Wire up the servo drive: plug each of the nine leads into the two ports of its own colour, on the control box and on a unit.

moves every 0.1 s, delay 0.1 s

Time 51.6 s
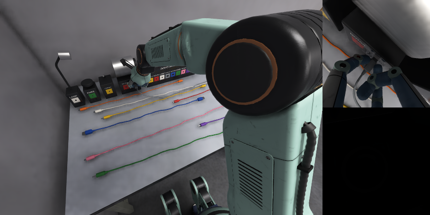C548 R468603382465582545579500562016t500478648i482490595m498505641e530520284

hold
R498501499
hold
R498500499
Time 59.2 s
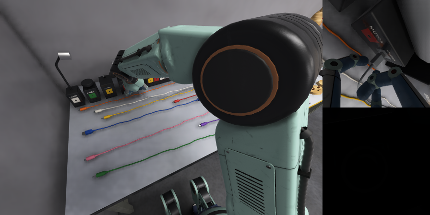C548 R468604377496580560570459559030t500475640i482490595m480512647e525520281

R498499504
R499500503
R500501502
hold
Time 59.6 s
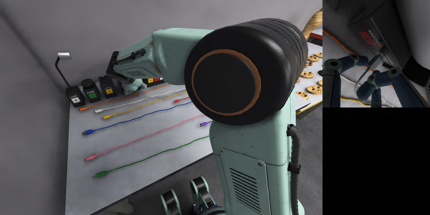C548 R467604379500579561568455558030t500475640i482490595m480512647e523522282

hold
hold
Rt500515502m512493498
Rt500517500m516490493
Rt500518498m517490492
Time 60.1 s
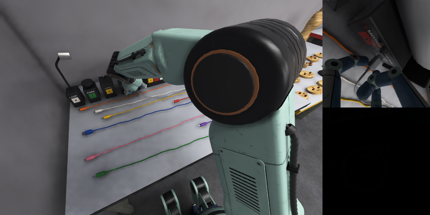C548 R467604379500579561568455558027t500478641i482490595m482511647e523522283

Rt500523491m517489488
Rt500525487
Rt500522487m515484488
Rt500520488m515481488
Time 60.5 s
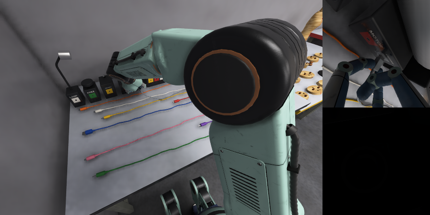C548 R471602376499579561568455559016t500490643i482490595m490513645e528520280

R501499502501500500500t500519488m514480487
hold
R502499503
hold
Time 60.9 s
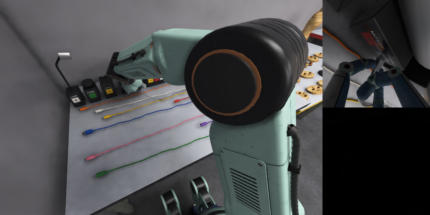C548 R471602375499579561567455559016t500491643i482490595m490514646e528520280

hold
R500499502
R499499502
R498499502
R498499502
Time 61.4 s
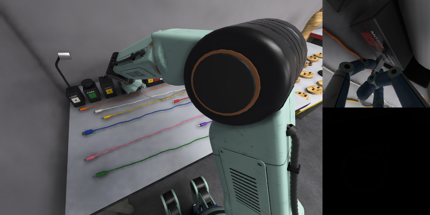C548 R471602375499579561567455559016t500491643i482490595m489514646e528520280

R497498503
R497498504
R497499506
R497499507
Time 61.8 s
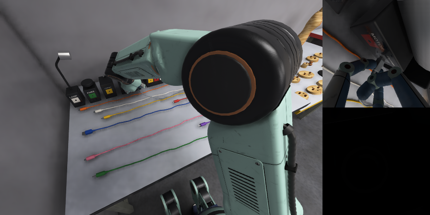C548 R466604379500579561568455558016t500492642i482490595m488514646e522522283

hold
hold
hold
R499499505
hold
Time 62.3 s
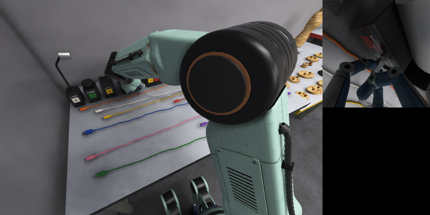C548 R470602376499579561567455559016t500492642i482490595m488514645e527521281

R499499506
R499499507
hold
R499499507
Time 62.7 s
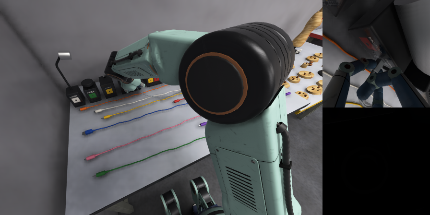C548 R470602377499579561568455559016t500492643i482490595m488513645e527521281

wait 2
R499499505
R500499504
R500499503
R501499502
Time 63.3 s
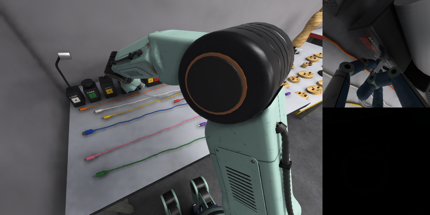C548 R470602377499579561568455559016t500492643i482490595m487513645e527521281

R501499501
hold
hold
R501499501
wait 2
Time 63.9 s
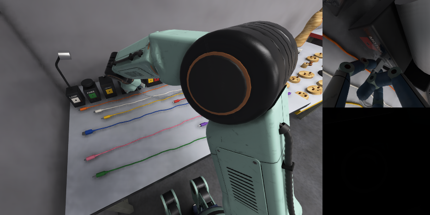C548 R470602376499579562568455559016t500492643i482490595m488514645e527521280

R501499500
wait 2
Rt500503496m501496497
Rt500486501m488503500
Rm486499499
R501499500t500486500m484498500
Rt500489499m494499501
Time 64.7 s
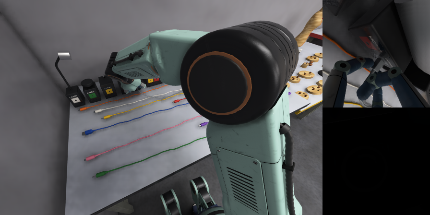C548 R466604380499579562568455558026t500482643i482490595m480514645e522522283

Rt500498498m502500502
Rt500503498m505500501
Rm505499501
Rt500503499
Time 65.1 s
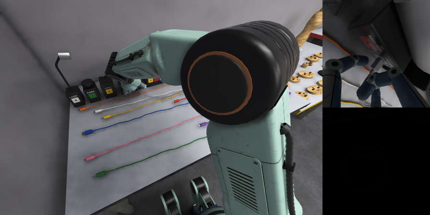C548 R466604380499579562568455558033t500476641i482490595m476513646e522522283

hold
Rt500501500
hold
R500499500
R501495498
R502491496
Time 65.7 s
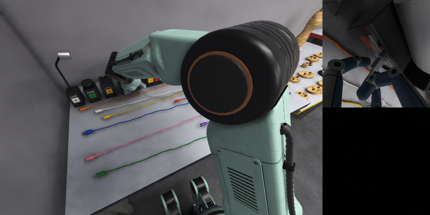C548 R466604380500579562568455558028t500479640i482490595m479512647e522522283

R505484492
R507478487
R511475482500502500500
R514477480500505500500
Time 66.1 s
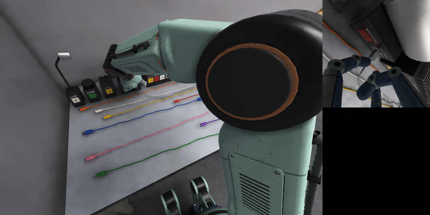C548 R468596375499578562568455558028t500479640i482490595m479512647e526519279

R518483485500510500500
R524492493499514500500
R532496499499516499500
R540497502500516499500
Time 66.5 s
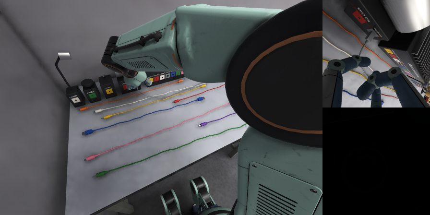C548 R482588367509579561576455546028t500479640i482490595m479512647e536513271

R543497504500514500500
R545497506500513500500
R543497508500513499500
R541498509500513499500
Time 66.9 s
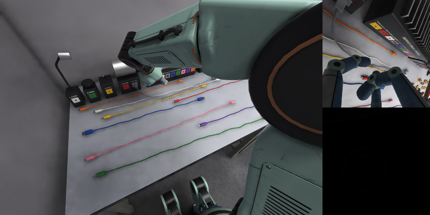C548 R497588372522579558585455529028t500479640i482490595m479512647e535513271

R542498511500512500500
R543498512500512500500
R543498513500512499500
R543498514500513499500
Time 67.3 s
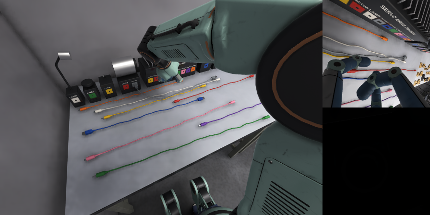C548 R516588376532579553589455513028t500479640i482490595m479512647e537513271

R542499514500513499500
R540500515500514499500
R538502516500514500500
R539503519501514500500
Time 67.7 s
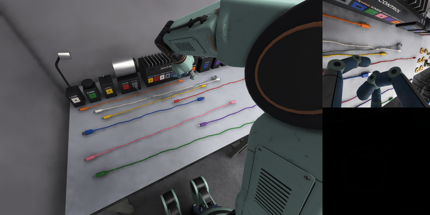C548 R534587383542579545589455495028t500479640i482490595m479512647e538514275

R540503520501514499500
R539503520500513499500
R537504521500512499500
R538505523501513499500
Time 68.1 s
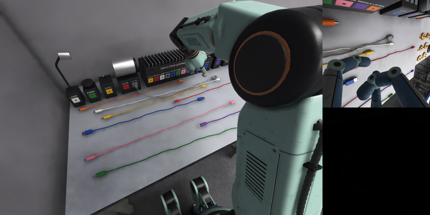C548 R552589391550579535586455477028t500479640i482490595m479512647e538519285

R538505523501513499500
R538505522500513500500
R536505523500514500500
R534508526501515499500
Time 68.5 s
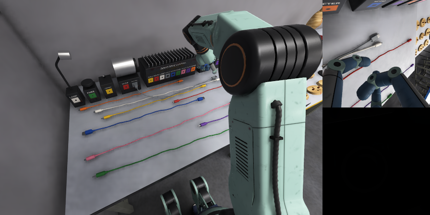C548 R569591400556579524580455460028t500479640i482490595m479512647e541527298

R529511526501514499500
R525513524500512499500
R517516519500508499500
R509519515501504499500
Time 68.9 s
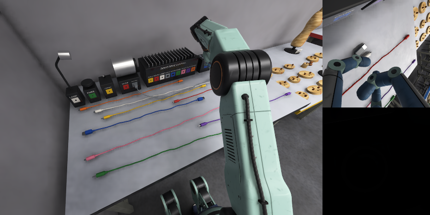C548 R582596411560579512570455445028t500479640i482490595m479512647e545544315

R505514509
R503509505
R501503502500500500500
hold
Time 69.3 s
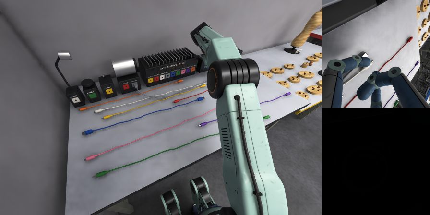C548 R584601414561578511568455443028t500479640i482490595m479512647e546551320

hold
hold
R500501501
R500503501
R501505502501500500500
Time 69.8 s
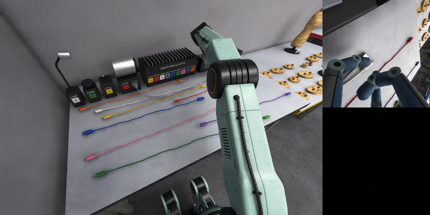C548 R584602415561578511568455443028t500479640i482490595m479512647e546552321

R501506504
R502509505501499501500
R502512505502499501500
R501512503
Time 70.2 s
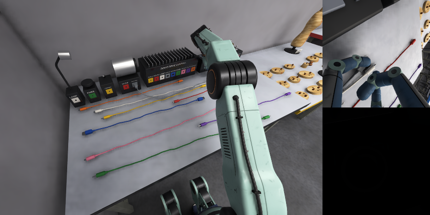C548 R584605416560579513569456443028t500479640i482490595m479512647e547553321

R500512502501499501500
R498513499
R497511497
R493508495
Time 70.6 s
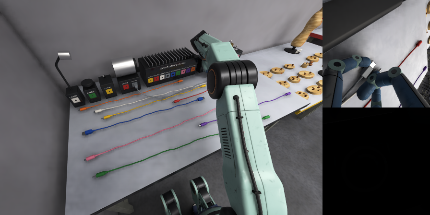C548 R584611416560579514570457443028t500479640i482490595m479512647e547553321

R491505493
R491503493m494499501
R493501495m494499501
R495500497m498500500
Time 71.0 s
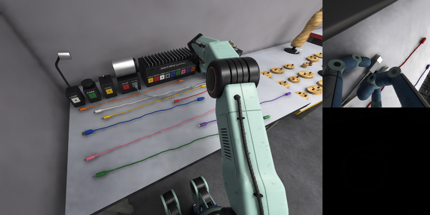C548 R581612414560579514570457443028t500479640i482490595m479512646e545550319

R497500499m498500501
hold
Rm499500501
hold
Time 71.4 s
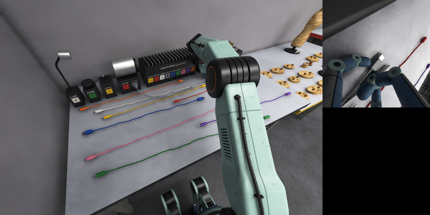C548 R579612414560579514570458443029t500479640i482490595m478513647e544549319

Rm499499501
R500501500
Rm499499500
hold
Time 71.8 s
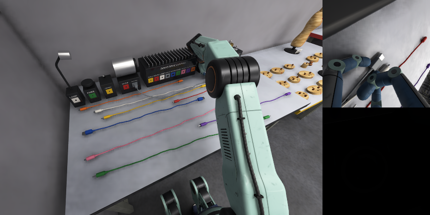C548 R579612413560579514570458443028t500479640i482490595m479512647e544549319

R501501501m498499499
R502501501
R503501501m498498499
hold
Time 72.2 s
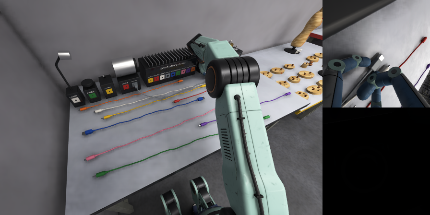C548 R580612414560579514570457443028t500479640i482490595m479512646e544549319

R501501501m498499501
Rm499501502
Rm499501503
Rm500502503
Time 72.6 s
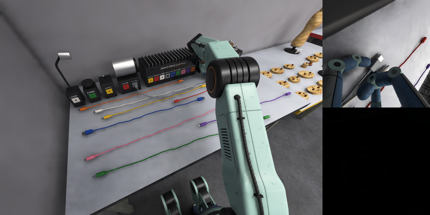C548 R584610411559579515570458443028t500479640i482490595m479512646e550548316

Rt500511500
Rt500518498m502498500
Rt500518497m514490495
Rt500516495m517487490
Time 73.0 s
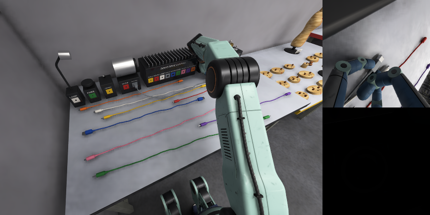C548 R584610411559579515570457443019t500492640i482490595m481513648e550548316

Rt500522489
Rt500524484
Rm515484490
Rt500516487m518481489
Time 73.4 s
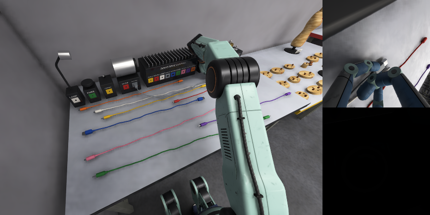C548 R580613414560579514570458443017t500501639i482490595m480518648e545550319

Rt500511491m522480488
Rt500504496m523484489
hold
hold
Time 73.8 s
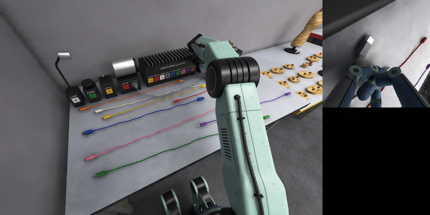C548 R580613414560579514570457443011t500513629i482490595m495502640e545550319

hold
hold
Rt500488510m487508506
Rt500485507
Rt500487504m489508505
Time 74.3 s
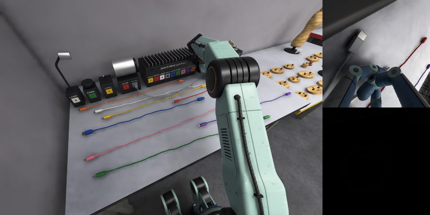C548 R580613414560579514570458443011t500512630i482490595m493503641e545550319

Rt500487503
Rt500487502
Rt500485504
Rt500488503
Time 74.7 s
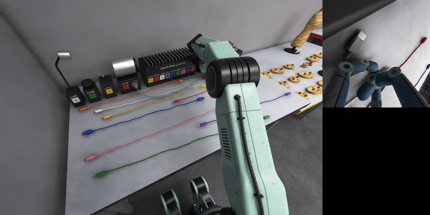C548 R580613414560579514570458443016t500493637i482490595m483510646e545550319

hold
hold
R499496500
R499492500
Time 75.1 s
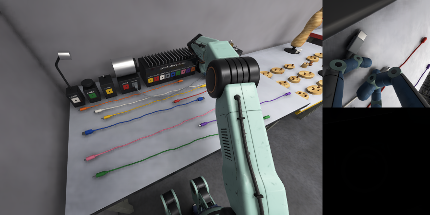C548 R580613414560579514570458443024t500481640i482490595m483510646e545550319

R500487500500499500500
R500485500500498500500
R500487500502493501500
R499492501503487502500
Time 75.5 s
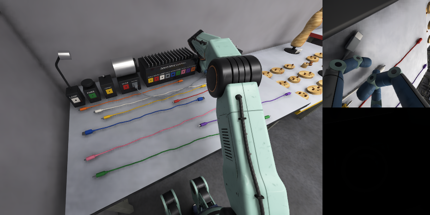C548 R580607414559579515571458444024t500481640i482490595m482510646e545548318

R498493502504485503500
R497494504504485503500
R497495505503485503500
R496495506503485503500
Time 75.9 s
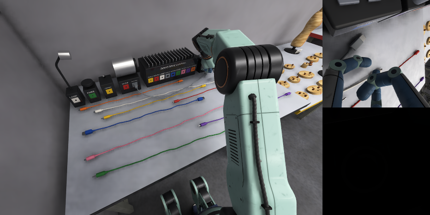C548 R579604416552580531583463458024t500481640i482490595m482510646e546538311

R494495506504484503500
R493497506504484503500
R494499506503485503500
R496500507503485503500
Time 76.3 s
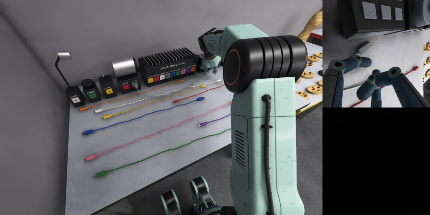C548 R576603419539580546592468477024t500481640i482490595m482510646e547533305

R496500506503484503500
R496500505503484503500
R495500506503484503500
R494501507502484503500
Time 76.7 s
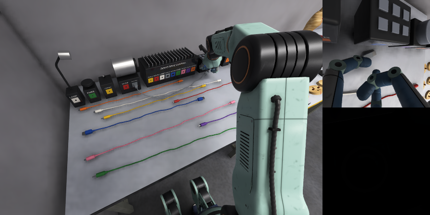C548 R574602422524579557596473498024t500481640i482490595m482510646e549530303

R493502506502484503500
R494503505502485502500
R495504505502484502500
R497505506502485502500
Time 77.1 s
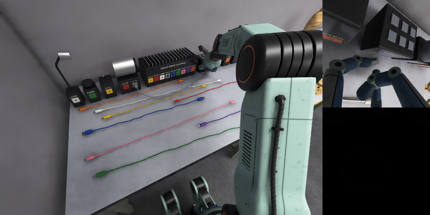C548 R570603424507577563595476519024t500481640i482490595m482510646e552530303

R498506505502489502500
R498507503501493501500
R498507502
R498506502500499501500
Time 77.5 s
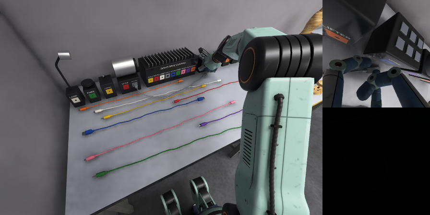C548 R569606426494576565591477535024t500481640i482490595m482510646e554532305

R499504501
hold
hold
hold
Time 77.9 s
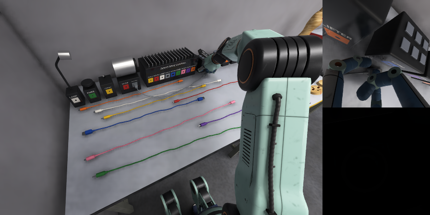C548 R569608427493576565591478535024t500481640i482490595m482510646e555533306

R500501500
R501503501
R501504501
R500504501
Rm498500501
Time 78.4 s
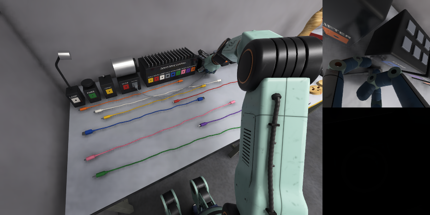C548 R569609427493576565591478535024t500481640i482490595m483510646e555533306

Rm496500502
R500502499m493500503
R500502498m490500504
R502502496m488499504
R503503493m486499504
